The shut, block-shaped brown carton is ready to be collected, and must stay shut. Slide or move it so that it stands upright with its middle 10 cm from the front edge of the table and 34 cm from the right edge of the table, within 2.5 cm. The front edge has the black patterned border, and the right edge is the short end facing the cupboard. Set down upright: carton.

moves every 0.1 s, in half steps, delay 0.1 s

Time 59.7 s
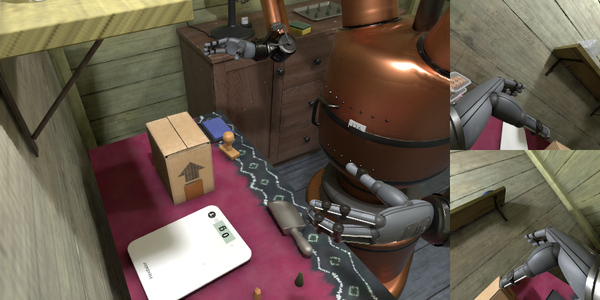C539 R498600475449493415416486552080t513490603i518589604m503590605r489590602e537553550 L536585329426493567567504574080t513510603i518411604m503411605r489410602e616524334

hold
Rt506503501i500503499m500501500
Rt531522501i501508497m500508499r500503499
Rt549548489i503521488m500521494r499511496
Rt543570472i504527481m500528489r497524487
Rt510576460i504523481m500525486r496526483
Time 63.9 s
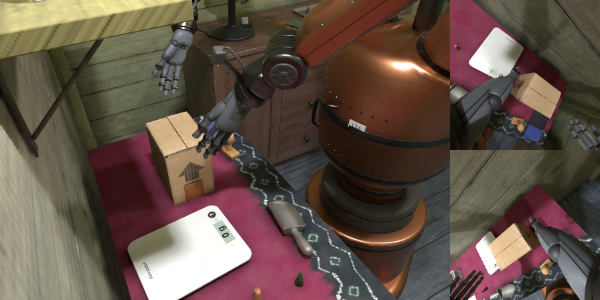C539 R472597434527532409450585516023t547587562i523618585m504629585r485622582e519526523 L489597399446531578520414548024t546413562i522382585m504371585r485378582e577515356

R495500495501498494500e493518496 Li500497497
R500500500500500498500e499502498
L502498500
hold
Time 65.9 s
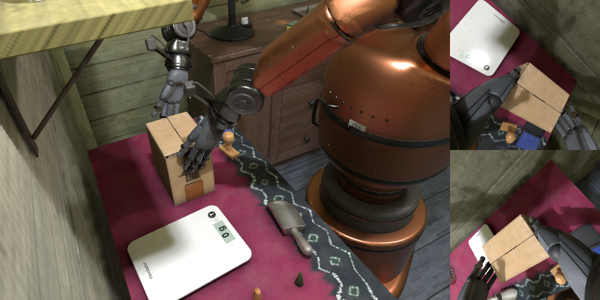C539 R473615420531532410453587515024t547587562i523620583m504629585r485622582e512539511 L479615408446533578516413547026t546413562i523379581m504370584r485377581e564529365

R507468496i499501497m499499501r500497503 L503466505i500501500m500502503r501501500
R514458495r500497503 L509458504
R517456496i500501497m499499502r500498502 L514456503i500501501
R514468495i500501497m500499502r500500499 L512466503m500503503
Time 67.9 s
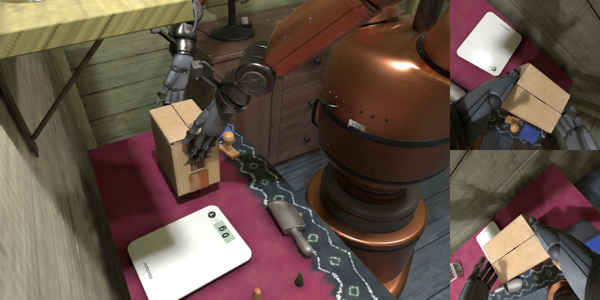C539 R479604415531533411453587516025t547587562i523621581m504629585r485622582e514526508 L485604403446533577515413548025t546413562i523380582m504371585r485378582e573518359

R586494467i500498502m500496505r500499501e508448467 L581492478502502500500r500500499
R590502484496500499500i500501499m500497504e513446470 L585502498i500501501r500500499
R588512500i500501499r500498502e515450471 L585514514r500500499
R582520511i500501499r500498502 L579520523m500504505r500501500
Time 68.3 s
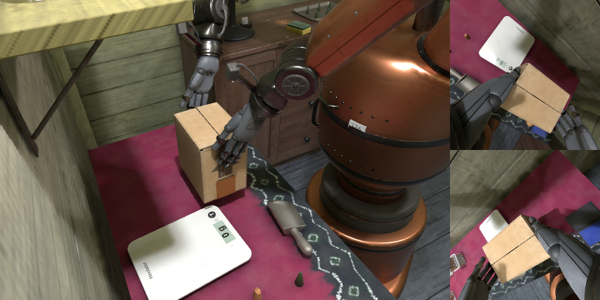C539 R497604411530533410453587516025t547587562i523621581m504629585r485622581e517514501 L503604398446533577515413548025t546413562i522379581m504371585r485378582e580509357

R567528514498498500500m499497504 L562526525r500500498
R549532512i500499500r500498503 L543530525r500500498
R531532507i500499500m499498503 L528532519r500500497e483516504
R522528503m500495505 L517528514i501502502r500499496e486522497
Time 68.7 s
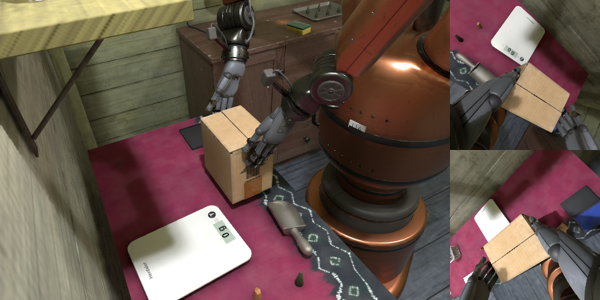C539 R509610415530533411453587516025t547587562i523621581m504630585r485623581e517510495 L515610402446533577515413548025t546413562i522379581m503371585r485378582e577507361

R515524499i500499501m500496504 L510522511r500498495e488520497
R509518498i500500501 L504518509r500500498e488518499
R505512497 L500512508m500505505r500499500
R503508495 L500508508r500499500
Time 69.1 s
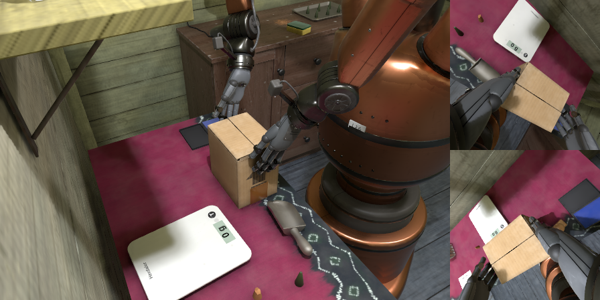C539 R511615416530533411453587516024t547587562i522621581m503628587r485621582e516512493 L517615403446533577515413548026t546413562i523379580m504370585r485377578e575510362

Li500502503r500499500
Rm500498502 Lm500505505r500501503
Rm500498501r500499501 Lr500502503
Rm500498501 Li499502502m499505505r500502503
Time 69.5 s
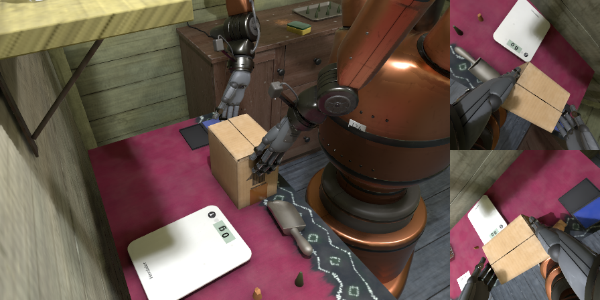C539 R511616416530534411453587517024t547587562i522621582m504628587r485621582e516512492 L517616403446534577515414548025t546413562i523379581m505371585r485376579e574510362

R502500499m500498500 L501500504i499501501m499506506
R498500510m500499499 L506500493i499501502
R491500520m500499499 L511498480i499502502m499506506
R487494528m500500498r500499500 L514494475i499500500m499505505
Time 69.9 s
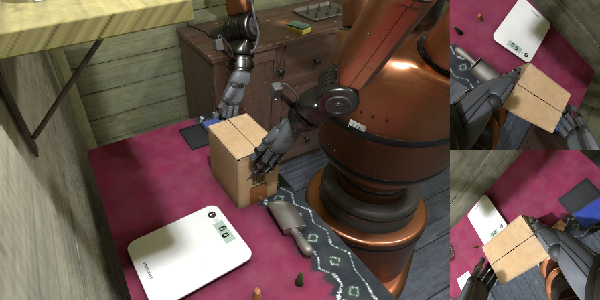C539 R510616417531533411453587516024t547587562i522621582m504627586r485621583e516514496 L518616402446533578516413548023t546413562i522380582m504375589r485378581e576511360

R487484530m500500501r500501499 L517484473i500499499m500497497
R486462532 L516462469m500494495
R486442534500500498500 L516440467502500499500m500495495
R485428538m500501500 L517426465i500500499m500498497
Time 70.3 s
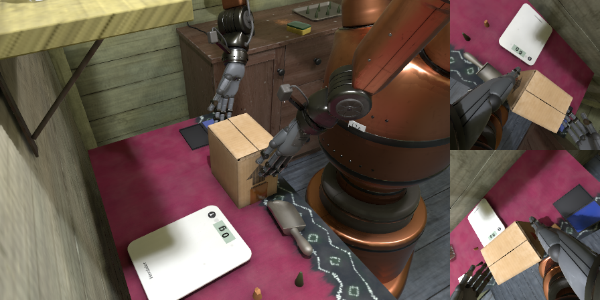C539 R507610423531532410453587515024t547587562i522621582m504628586r485622582e519513510 L521610396446532578516413547024t546413562i522379582m503372587r485378582e588507353

R483422537501500496500e541492586 L519422463502500499500i500499499
R483424535501500496500m500501499e543490572 L517424463501500496500i500500499m500499499
R484430531 L515428464e596508459
R488444526500500498500 L513442472502502499500e570506475
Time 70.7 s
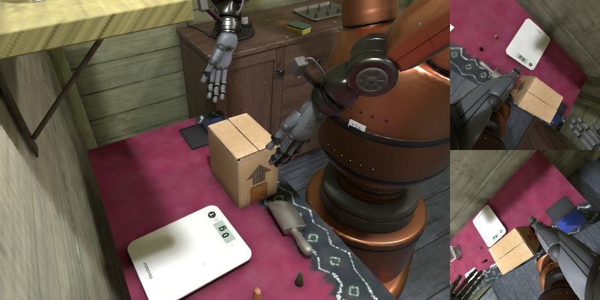C539 R503593431531532411455588516024t547587562i522621582m504629586r485622582e528510526 L524594388447533578513412546025t546413562i522379581m503371585r485378582e609505344

R490460518 L508458483e546504486
R496480509 L502480492
hold
R500500498
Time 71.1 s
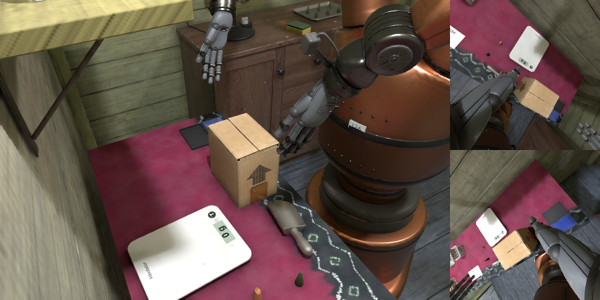C539 R501586434531532411456588516024t547587562i522621582m504629586r485622582e531509530 L526586384448533579513412545025t546413562i522380581m503371586r485378582e616506342

L500498502
hold
hold
hold
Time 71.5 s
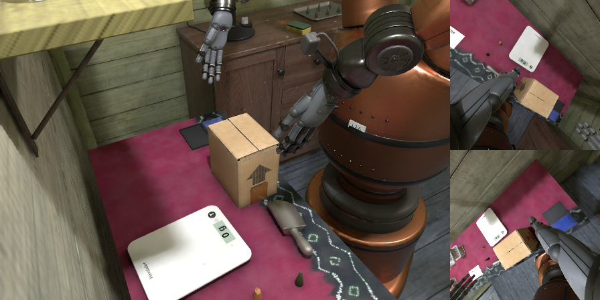C539 R501586434531532411456588516024t547587562i522621582m504629586r485622582e531509529 L526586384448532579513412545025t546413562i522380581m503371586r485378582e616506342

hold
hold
hold
hold
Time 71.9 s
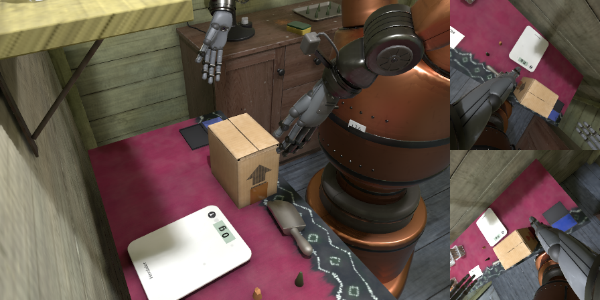C539 R501586434531532411456588516024t547587562i522621582m504629586r485622582e531509529 L526586384448532579514412545025t546413562i522380581m503371586r485378582e616506342

hold
hold
hold
hold
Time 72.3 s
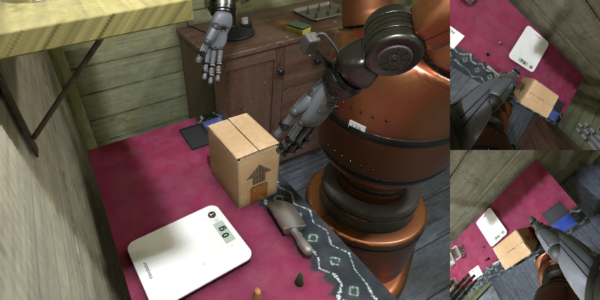C539 R501586434531532411456588516024t547587562i522621582m504629586r485622582e531509529 L526586384448532579514412545025t546413562i522380581m503371586r485378582e616506342

done
